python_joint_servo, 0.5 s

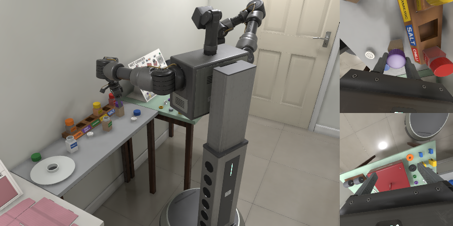R joints -36 130 32 137 -59 13 145, 369 -369 263, 0 0 -100, -31 95 0, 110. L joints 86 21 -103 60 -72 11 30, 628 226 94, -2 -14 -99, 98 -18 0, 46. Torso joints 758. Base. Camera -904 927 996, 70 -51 -51, -59 -81 0
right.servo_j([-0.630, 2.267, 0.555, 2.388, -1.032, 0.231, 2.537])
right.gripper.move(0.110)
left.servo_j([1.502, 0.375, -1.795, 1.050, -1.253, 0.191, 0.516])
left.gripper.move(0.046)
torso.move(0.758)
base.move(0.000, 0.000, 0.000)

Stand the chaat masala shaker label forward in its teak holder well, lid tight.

right.servo_j([-0.632, 2.270, 0.557, 2.383, -1.031, 0.234, 2.536])
left.servo_j([1.569, 0.209, -2.103, 0.867, -1.209, 0.467, -0.417])
left.gripper.move(0.033)
